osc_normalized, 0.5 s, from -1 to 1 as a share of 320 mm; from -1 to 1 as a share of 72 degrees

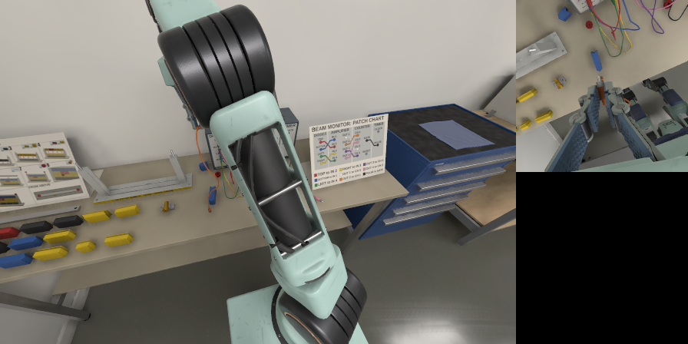R 552 172 396, 0 -1 -100, -20 -98 1, 10. Base. Head -14 46. Camera -1 116 707, 67 -17 -72, -25 -97 0

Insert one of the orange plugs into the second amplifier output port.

[0.055, -0.303, -0.296, 0.000, -0.001, 0.054, 0.92, 0.000, 0.000, 0.000, 0.000, 0.000]
